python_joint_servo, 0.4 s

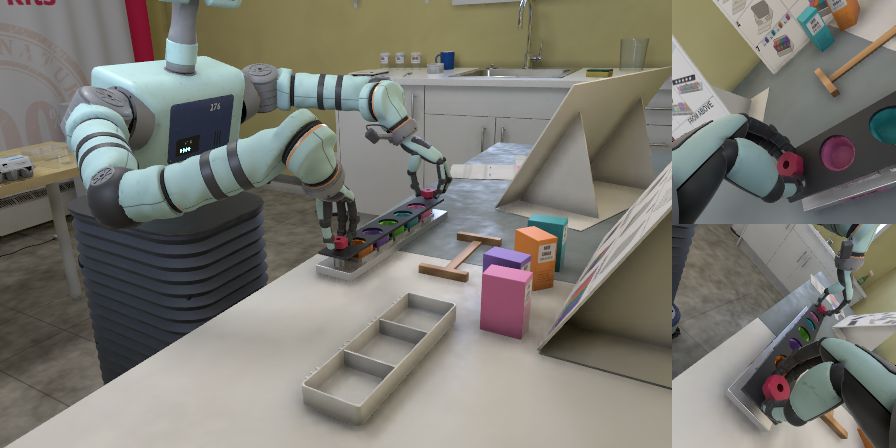R joints 74 49 -32 74 131 -107 -21, 608 -181 58, -1 -1 -100, 0 100 -1, 24, tips 12 22 104, 20 58 106, 5 59 105. L joints 89 51 -62 100 84 -109 116, 624 131 57, -1 0 -100, -97 -26 1, 23, tips 13 -22 104, 20 -57 106, 5 -58 105. Torso joints 130. Base. Camera 1070 -880 384, -52 79 -33, 84 54 -5
right.servo_j([1.297, 0.859, -0.566, 1.298, 2.289, -1.870, -0.371])
right.gripper.move(0.024)
right.move_thumb(0.012, 0.022, 0.104)
right.move_index(0.020, 0.058, 0.106)
right.move_middle(0.005, 0.059, 0.105)
left.servo_j([1.551, 0.884, -1.085, 1.748, 1.464, -1.900, 2.025])
left.gripper.move(0.023)
left.move_thumb(0.013, -0.022, 0.104)
left.move_index(0.020, -0.057, 0.106)
left.move_middle(0.005, -0.058, 0.105)
torso.move(0.130)
base.move(0.000, 0.000, 0.000)

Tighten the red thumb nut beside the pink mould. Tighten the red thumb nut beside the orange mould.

right.servo_j([1.178, 1.018, -0.616, 1.751, 1.636, -1.474, 0.628])
right.gripper.move(0.007)
right.move_thumb(0.013, 0.033, 0.101)
right.move_index(0.020, 0.052, 0.104)
right.move_middle(0.005, 0.053, 0.104)
left.servo_j([1.371, 0.984, -0.864, 1.680, 1.609, -1.333, 0.663])
left.gripper.move(0.008)
left.move_thumb(0.014, -0.033, 0.101)
left.move_index(0.019, -0.050, 0.104)
left.move_middle(0.005, -0.053, 0.103)
